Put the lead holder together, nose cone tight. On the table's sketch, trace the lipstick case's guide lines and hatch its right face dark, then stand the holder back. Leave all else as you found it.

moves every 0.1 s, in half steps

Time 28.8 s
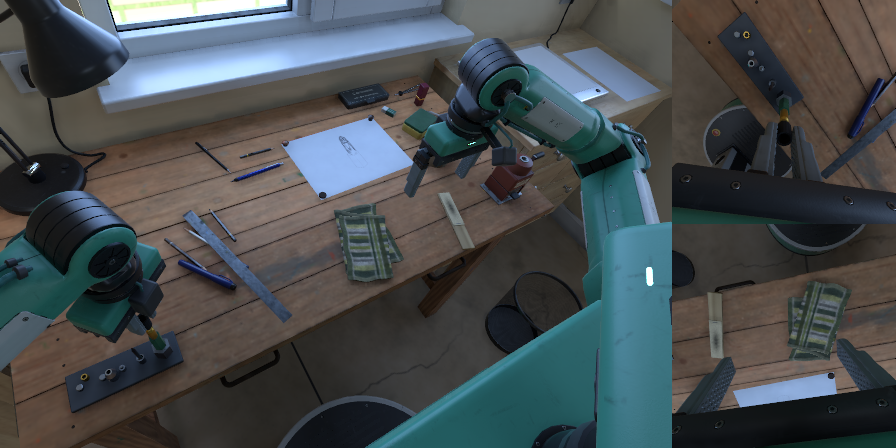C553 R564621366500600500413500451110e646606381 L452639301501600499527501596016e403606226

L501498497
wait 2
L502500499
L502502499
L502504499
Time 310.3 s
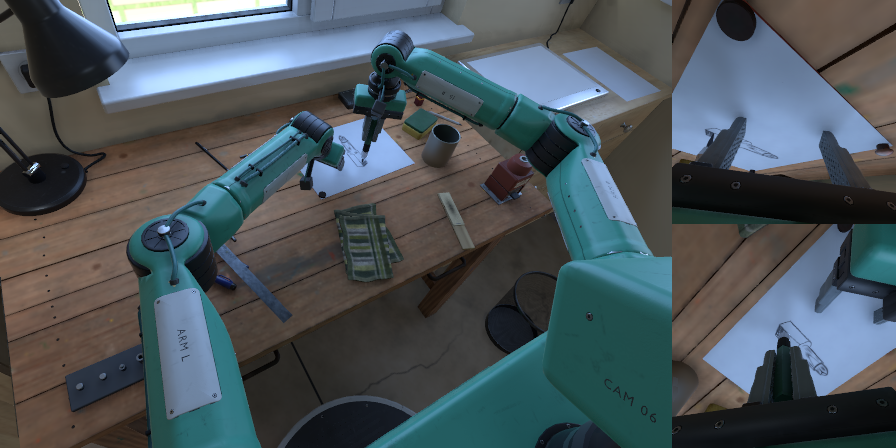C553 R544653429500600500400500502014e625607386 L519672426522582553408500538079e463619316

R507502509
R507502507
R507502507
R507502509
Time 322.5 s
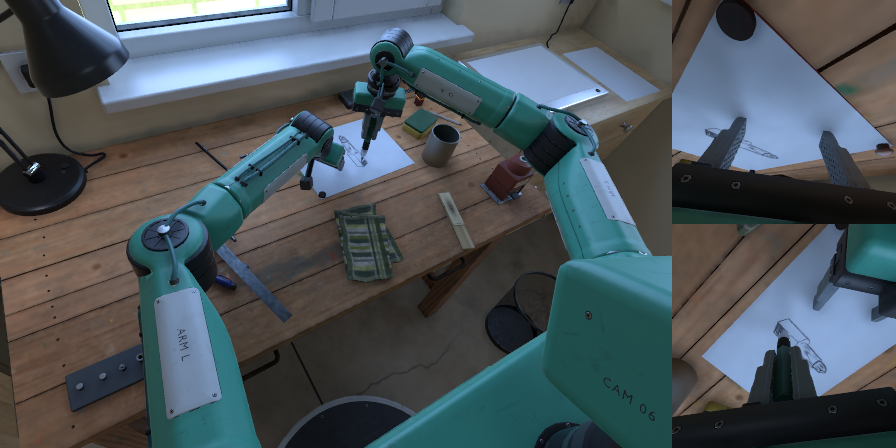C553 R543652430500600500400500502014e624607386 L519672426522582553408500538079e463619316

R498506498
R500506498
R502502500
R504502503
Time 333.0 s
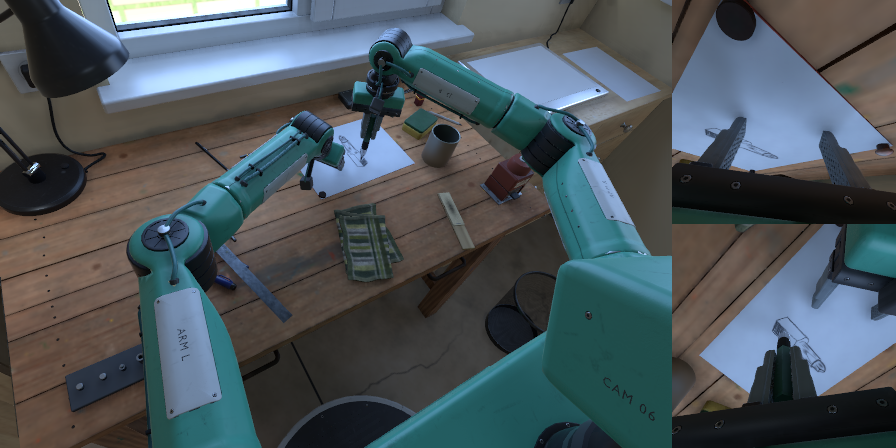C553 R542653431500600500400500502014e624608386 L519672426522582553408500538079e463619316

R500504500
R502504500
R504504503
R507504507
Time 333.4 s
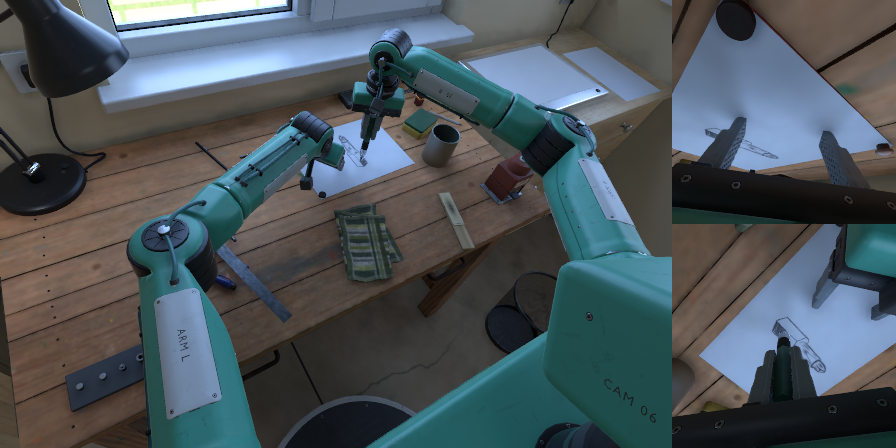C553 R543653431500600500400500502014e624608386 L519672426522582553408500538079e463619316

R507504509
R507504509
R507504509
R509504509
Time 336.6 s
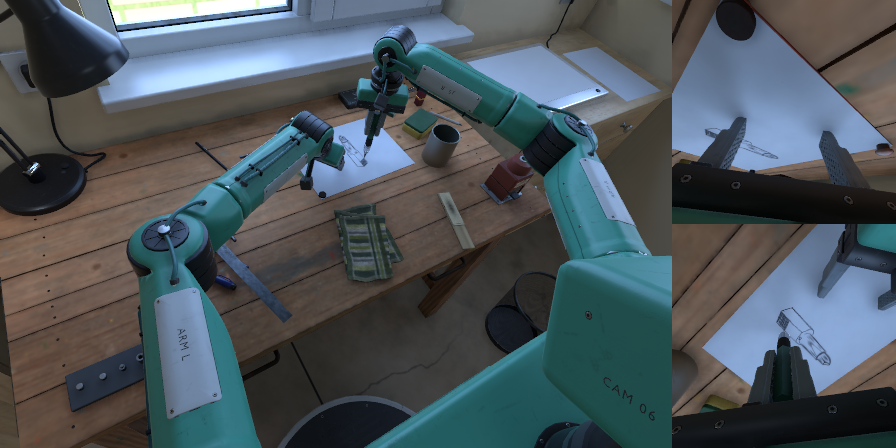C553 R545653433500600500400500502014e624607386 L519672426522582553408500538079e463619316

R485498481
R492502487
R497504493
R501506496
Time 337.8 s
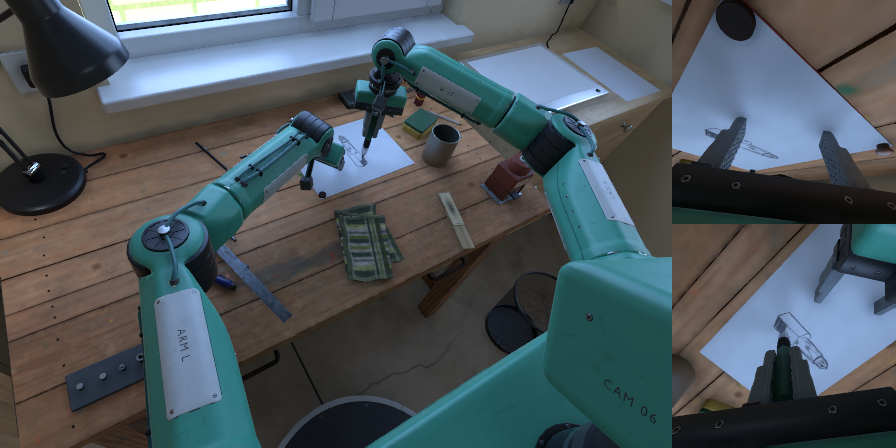C553 R544653433499600500400499502014e624608386 L519672426522582553408500538079e463619316

R509506509
R507506509
hold
R504506503
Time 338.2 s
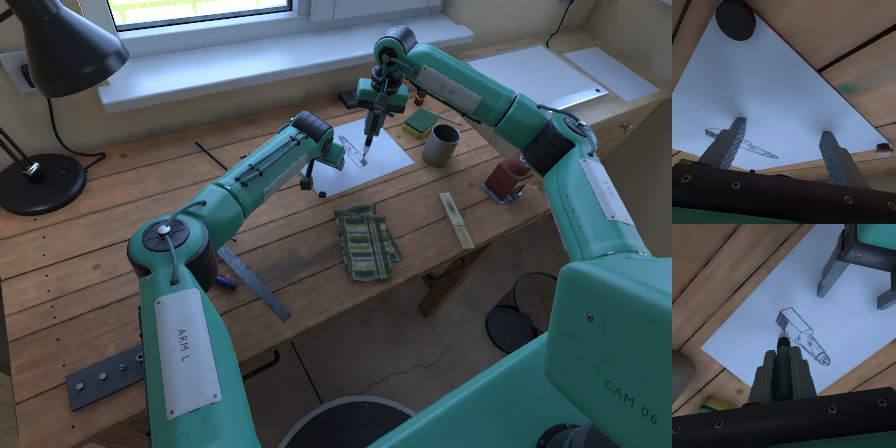C553 R545653434499600499400499502014e624608386 L519672426522582553408500538079e463619316

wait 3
R500502500
R498498498
R492496489
R485496481
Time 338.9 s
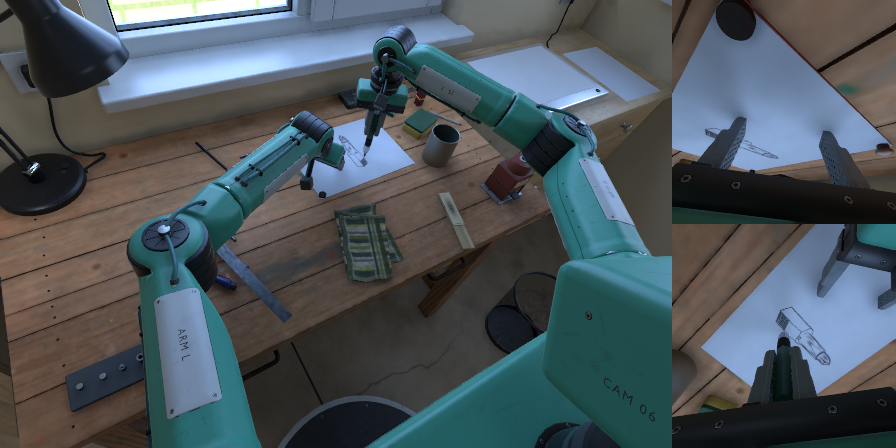C553 R545653434500600500400500502014e624608386 L519672427522582553408500538079e463619316

R485496481
R490498484
R496502489
R499506496
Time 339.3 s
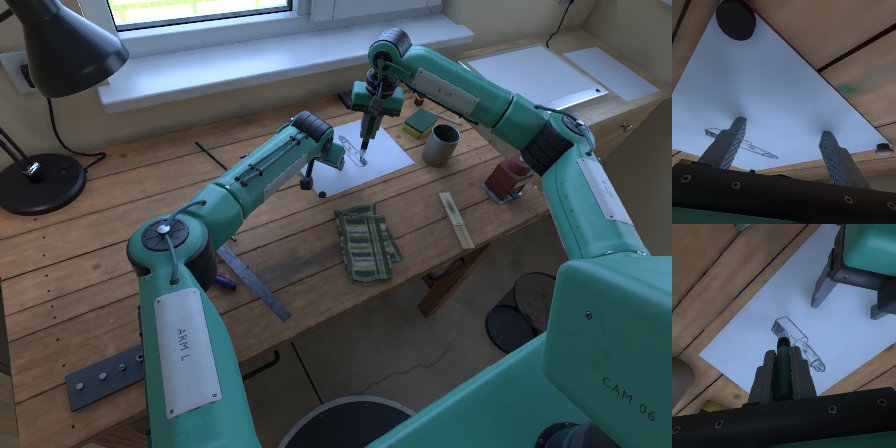C553 R542653431500600500400500502014e623608386 L519672426522582553408500538079e463619316

hold
R502504500
R504504503
R507504507
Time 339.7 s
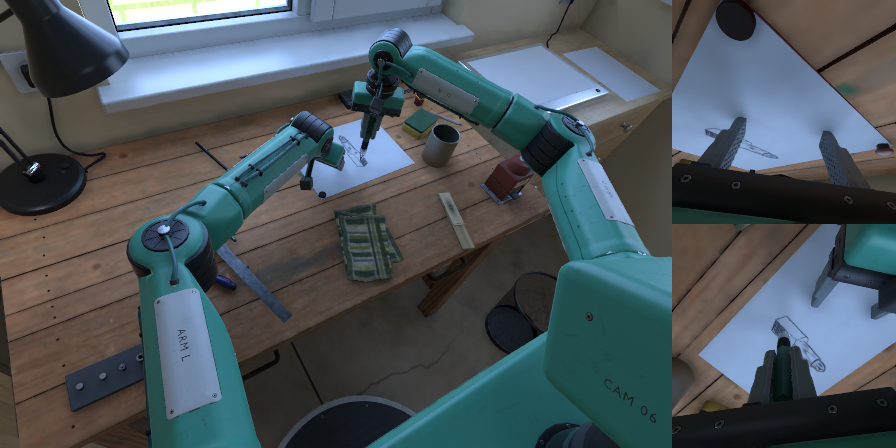C553 R543653431500600500400500502014e623608386 L519672426522582553408500538079e463619316

R509504509
R509504509
R507504509
R507504509
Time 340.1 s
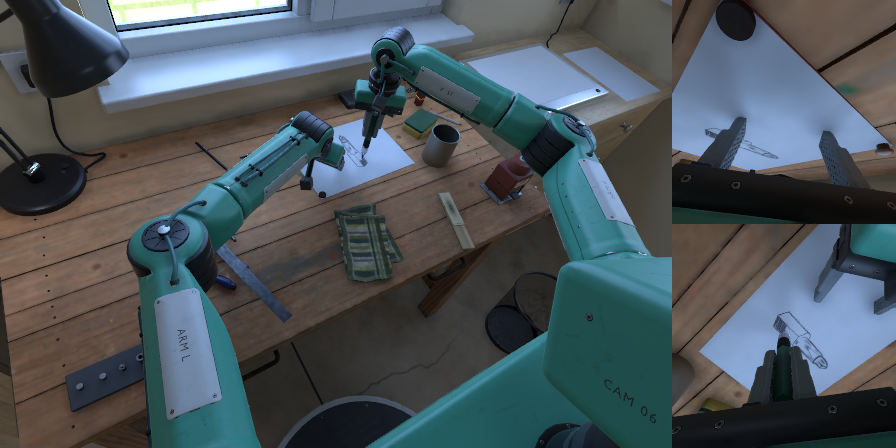C553 R544653433500600500400500502014e624608386 L519672426522582553408500538079e463619316

R507504507
R507504507
hold
R504504503
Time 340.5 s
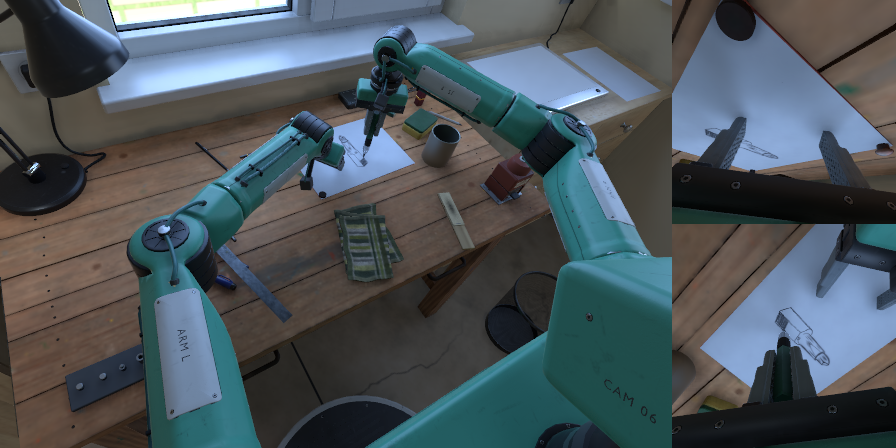C553 R545653434499600500400499502014e624608386 L519672426522582553408500538079e463619316

R502500500
R498494498
R492494489
R483494481
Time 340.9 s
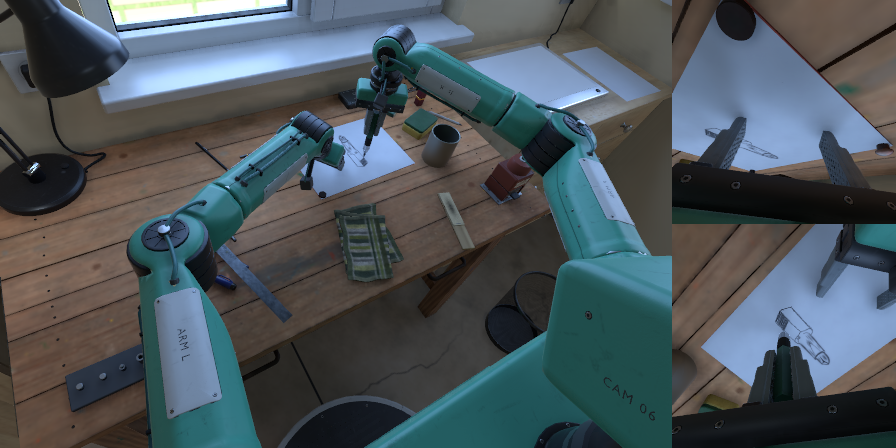C553 R544653434500600500400500502014e624608386 L519672426522582553408500538079e463619316

R485498481
R492500485
R497504491
R499504496
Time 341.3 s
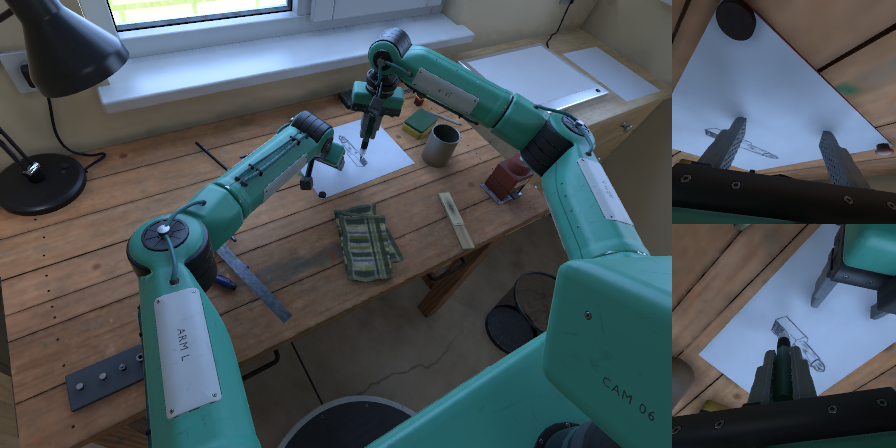C553 R542653431500600500400500502014e623608386 L519672426522582553408500538079e463619316

R498504500
R500504500
R504504503
R507504505
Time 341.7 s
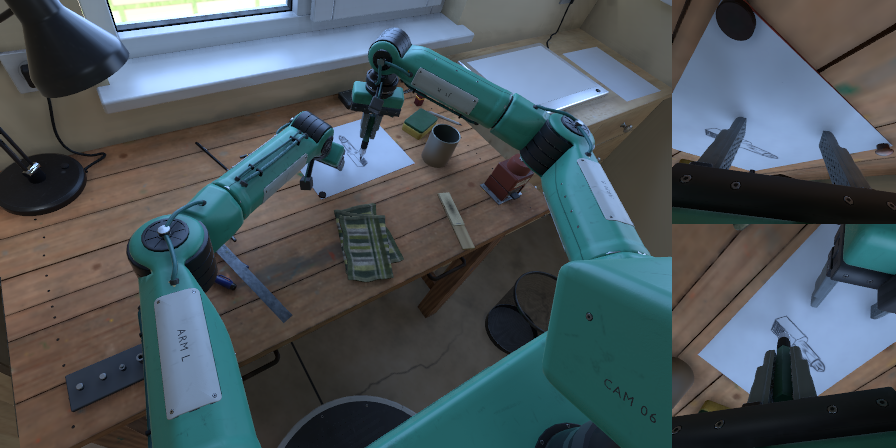C553 R542653431500600500400500502014e623608386 L519672426522582553408500538079e463619316

R509504507
R509502507
R507504509
R507504509
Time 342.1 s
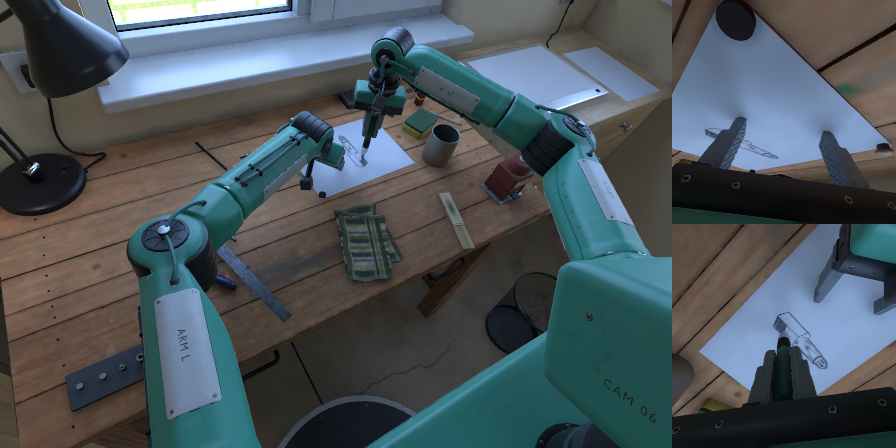C553 R544653433500600500400500502014e624608386 L519672426522582553408500538079e463619316

R509504509
R509504509
hold
hold
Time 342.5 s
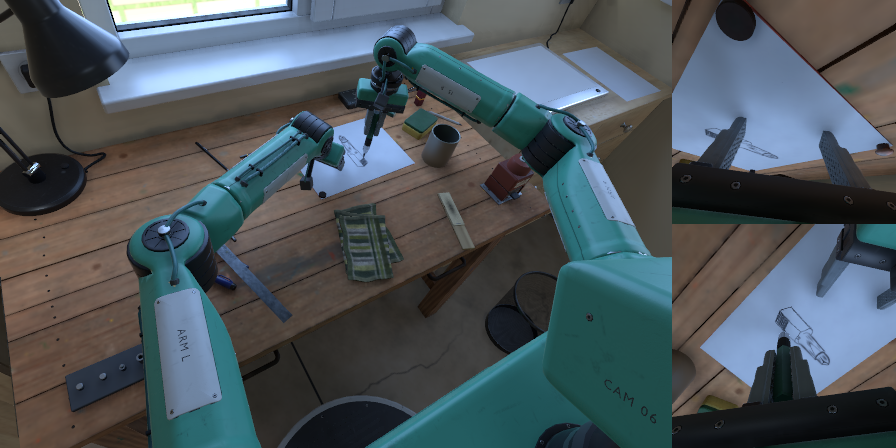C553 R545653435499600500400499502014e624608386 L519672426522582553408500538079e463619316

R502500500
R498496498
R492494489
R485496481
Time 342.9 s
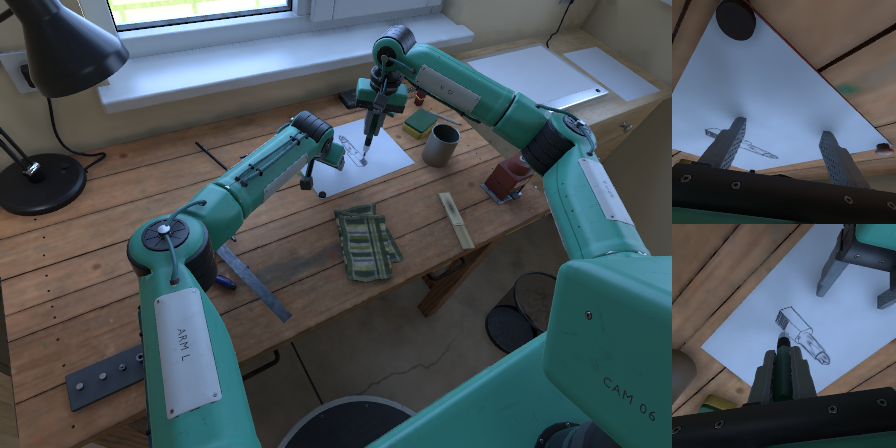C553 R544653434500600500400500502014e624608386 L519672426522582553408500538079e463619316

R485498481
R490500484
R496502489
R499506496
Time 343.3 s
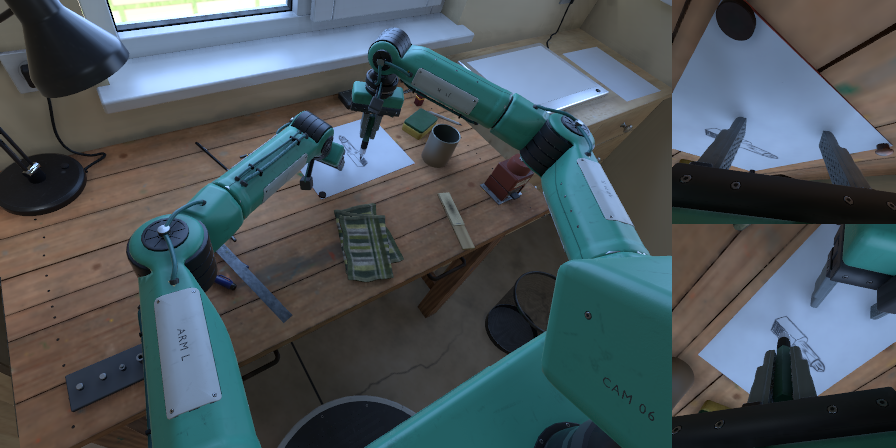C553 R542653431500600500400500502014e623608386 L519672426522582553408500538079e463619316

hold
R502504500
R504504503
R505504507
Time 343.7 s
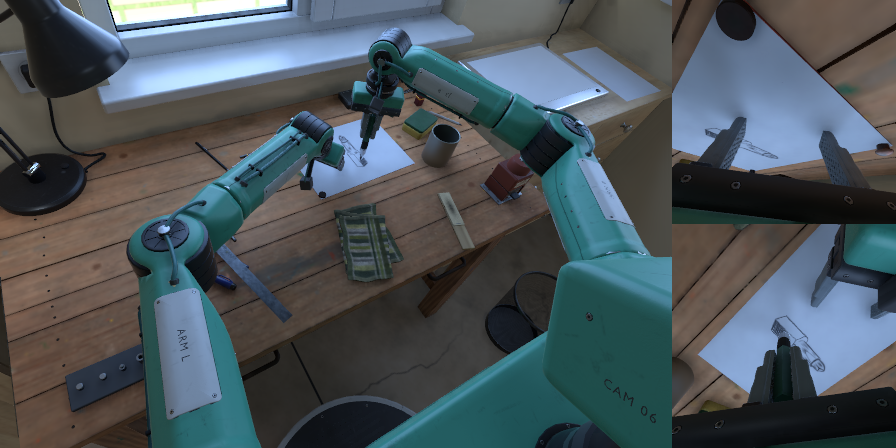C553 R542653431500600500400500502014e623608386 L519672426522582553408500538079e463619316

R507506509
R507506509
R509506509
R509506509
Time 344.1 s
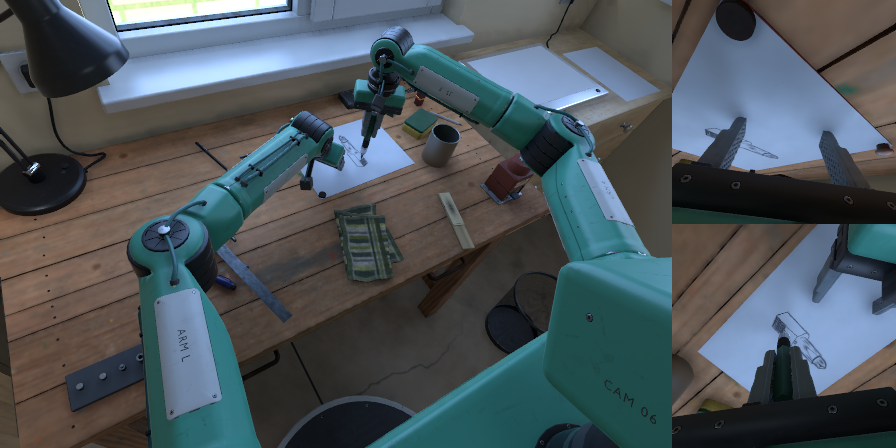C553 R543653433499600500400499502014e623608386 L519672426522582553408500538079e463619316

R509506509
R509506509
R507506507
hold
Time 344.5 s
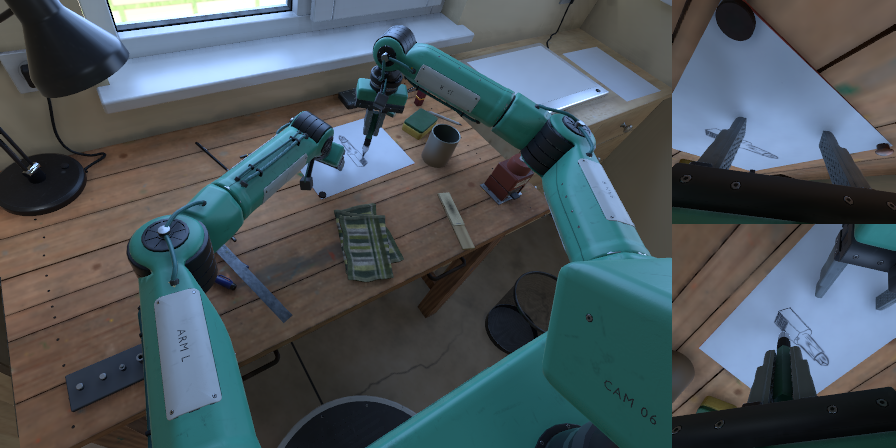C553 R544653434499600499400499502014e624608386 L519672426522582553408500538079e463619316

R504500503
R502496500
R493494491
R485494481
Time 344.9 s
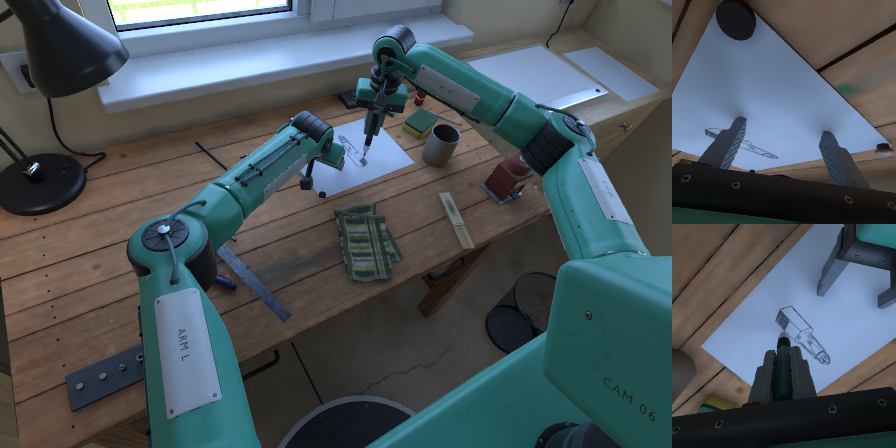C553 R544653434500600500400500502014e623608386 L519672426522582553408500538079e463619316

R485498481
R490500486
R495504491
R499506496
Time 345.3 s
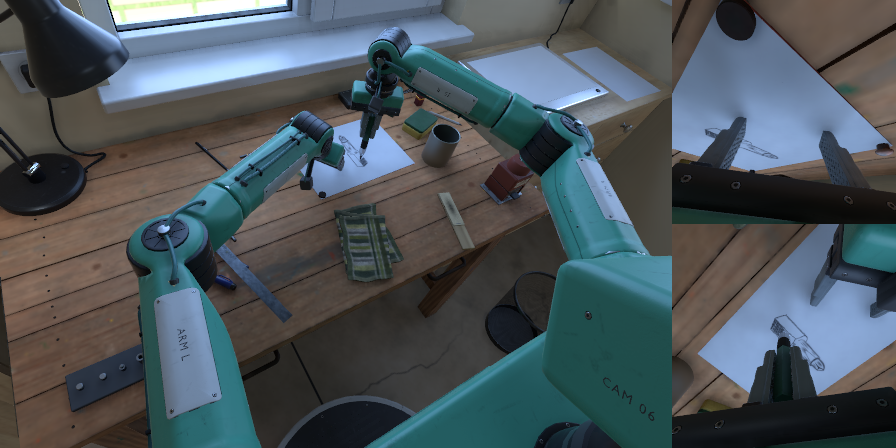C553 R542653432500600500400500502014e623608386 L519672426522582553408500538079e463619316

hold
R502506500
R504506503
R505506505
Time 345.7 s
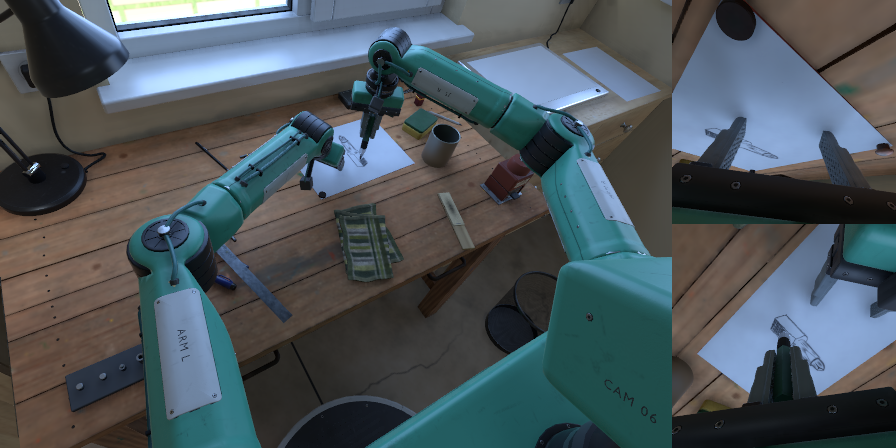C553 R542653432500600500400500502014e623608386 L519672426522582553408500538079e463619316

R507506507
R509506509
R509506509
R511506510
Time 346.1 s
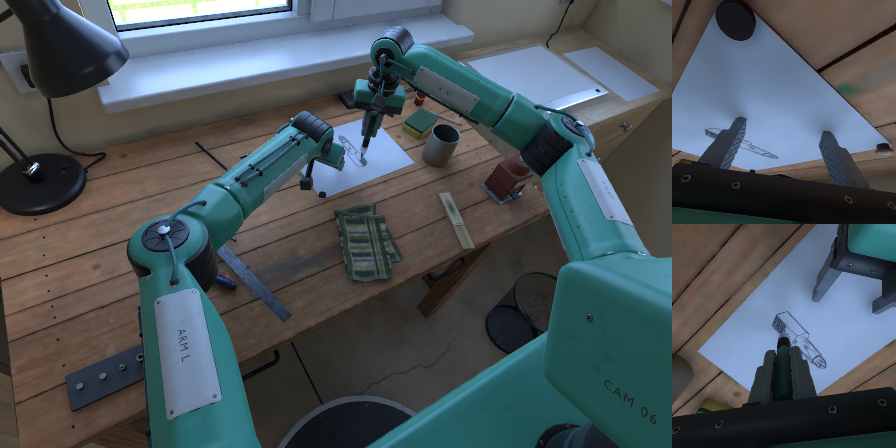C553 R543653433499600499400499502014e623608386 L519672426522582553408500538079e463619316

R511506510
R511506510
hold
hold
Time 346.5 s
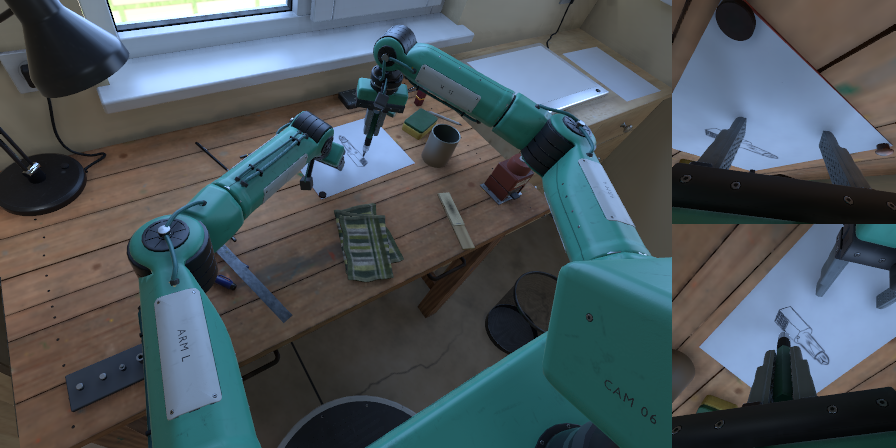C553 R545653435499600500400499502014e624608386 L519672426522582553408500538079e463619316

hold
R502500500
R498496498
R489494490
R484494483
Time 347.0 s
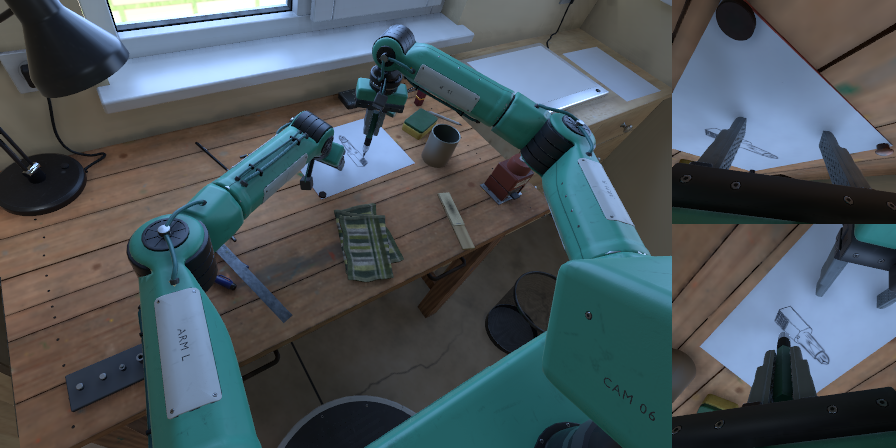C553 R544653434500600500400500502014e623608386 L519672426522582553408500538079e463619316

R485498481
R489500482
R494502489
R499504496
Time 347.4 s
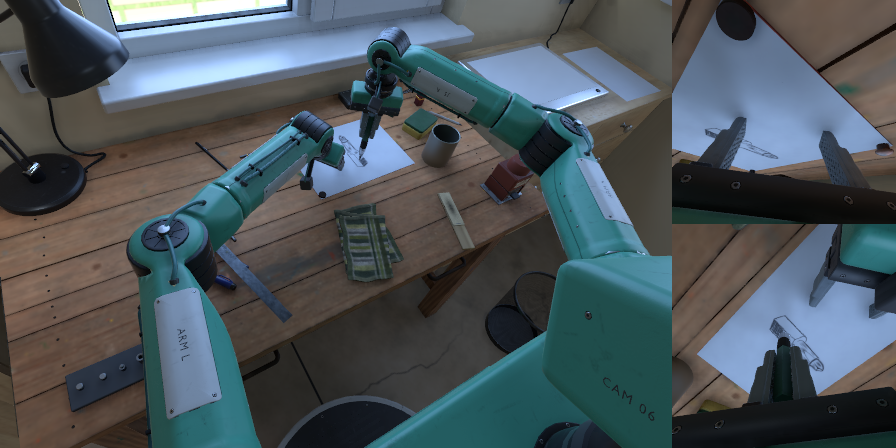C553 R542653431500600500400500502014e623608386 L519672426522582553408500538079e463619316

R500502500
R502502502
R505502505
R507502507
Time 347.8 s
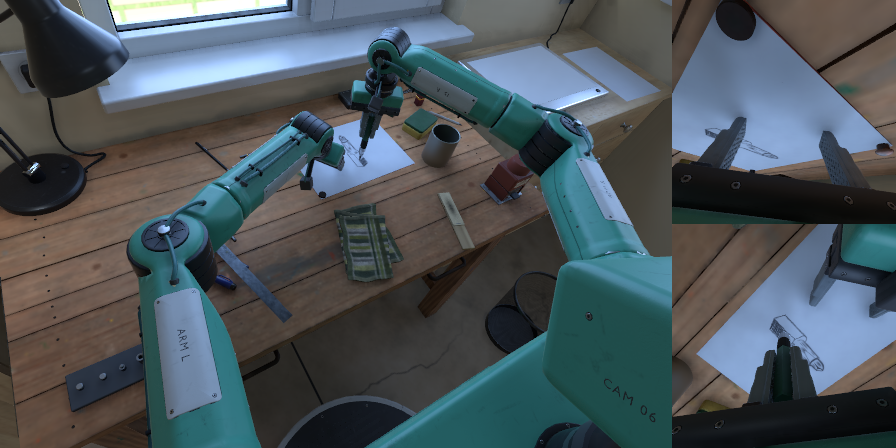C553 R542653432500600500400500502014e623608386 L519672426522582553408500538079e463619316

R509502507
R507502507
R507504507
R507504507
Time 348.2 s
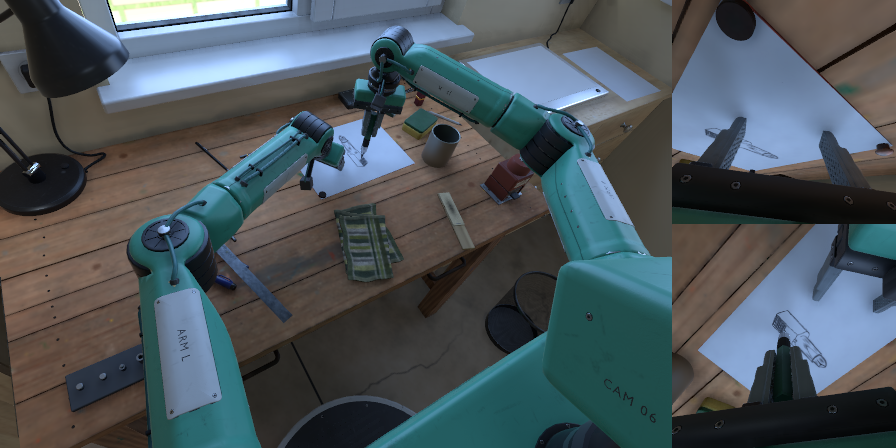C553 R543653434500600500400500502014e623608386 L519672426522582553408500538079e463619316

R509504509
R509504509
hold
hold
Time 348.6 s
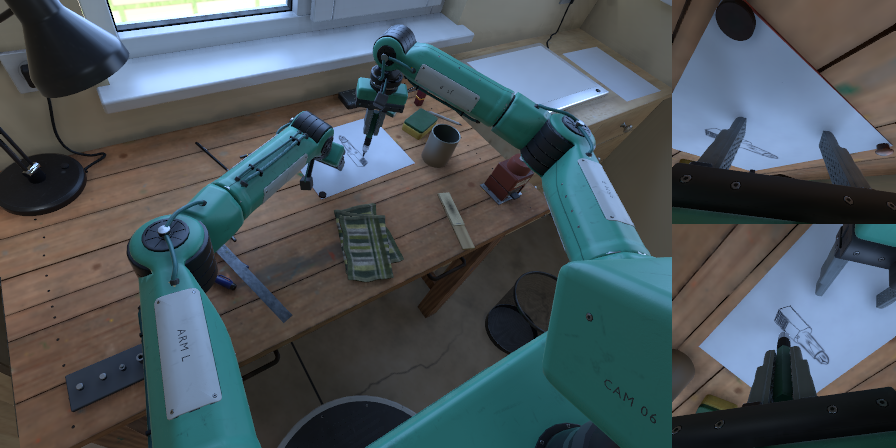C553 R545653435499600500400499502014e623608386 L519672426522582553408500538079e463619316

R502500500
R500496498
R491494491
R485494481
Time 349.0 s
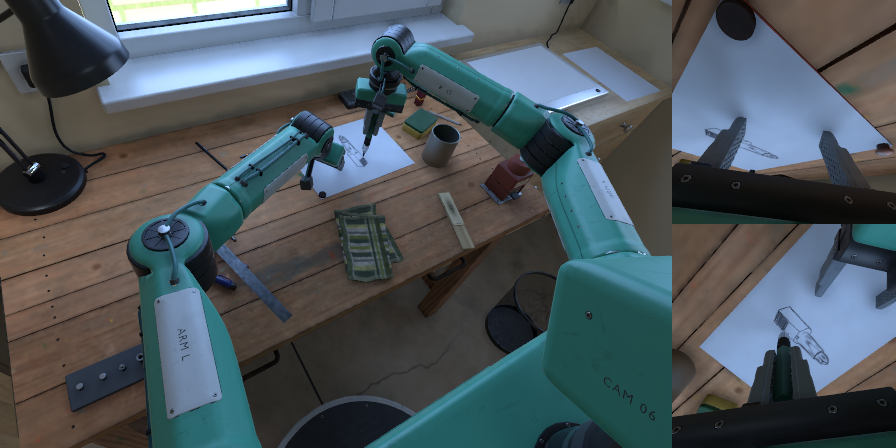C553 R544653434500600500400500502014e623608386 L519672426522582553408500538079e463619316

R485496480
R491500482
R494502489
R496504497
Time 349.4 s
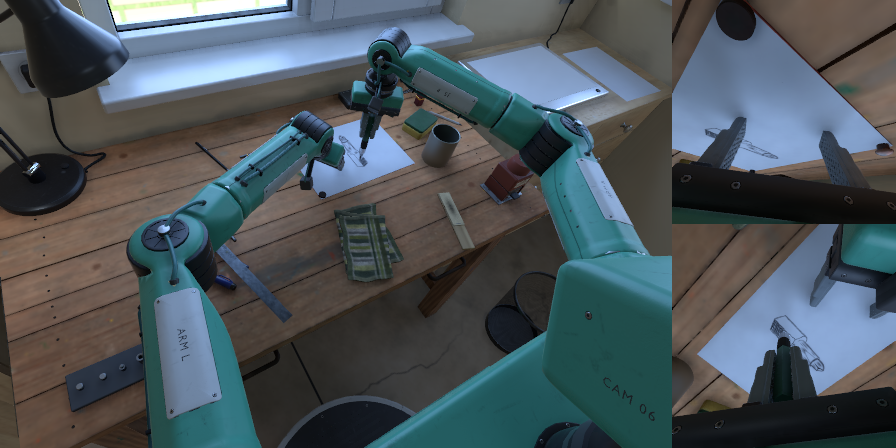C553 R542653432500600500400500502014e623608386 L519672426522582553408500538079e463619316

R500504500
R502504500
R506502503
R507504507
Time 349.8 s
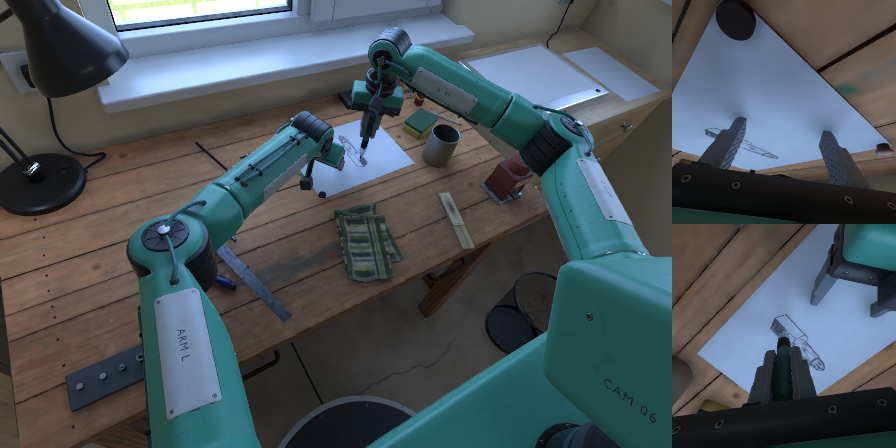C553 R542653432500600500400500502014e623608386 L519672426522582553408500538079e463619316

R507504509
R507504507
R507504507
R509506509
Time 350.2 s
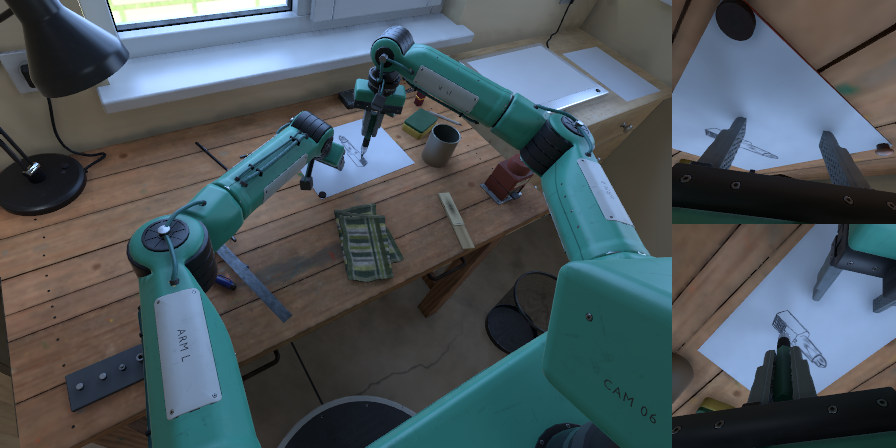C553 R544653434499600500400499502014e623608386 L519672426522582553408500538079e463619316

R509506509
R507506509
hold
R504504503
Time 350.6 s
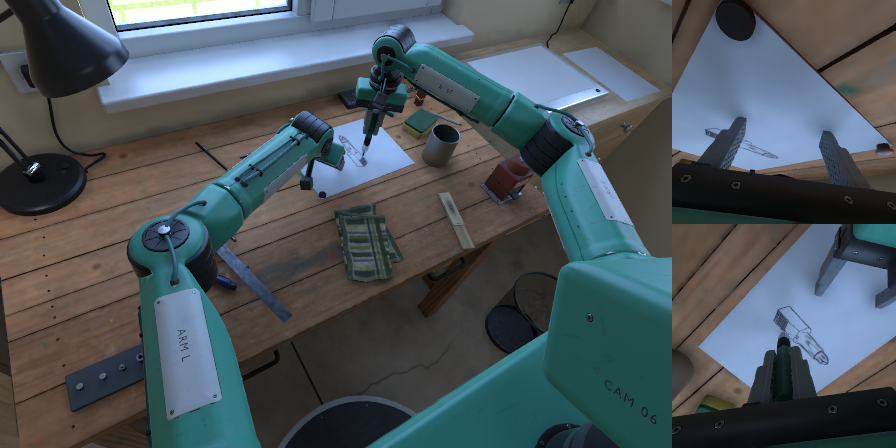C553 R544653435499600499400499502014e623608386 L519672426522582553408500538079e463619316

R502500500
R500496498
R491494491
R484494483
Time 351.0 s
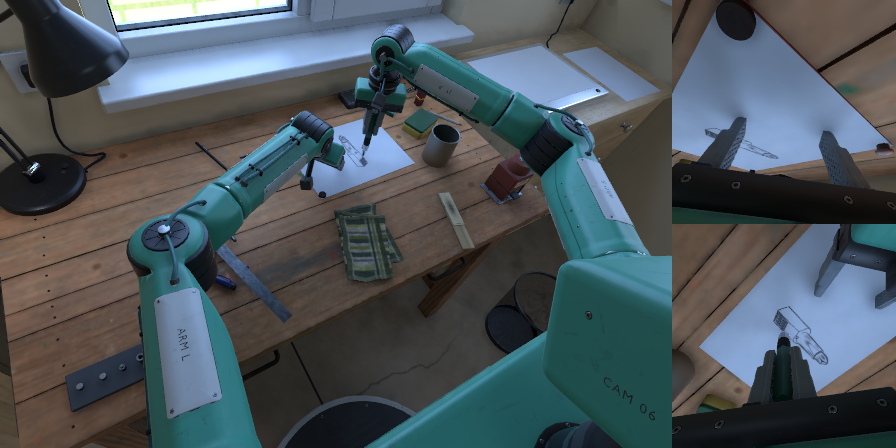C553 R544653434500600500400500502014e623608386 L519672426522582553408500538079e463619316

R485496481
R490500484
R496504489
R499506496
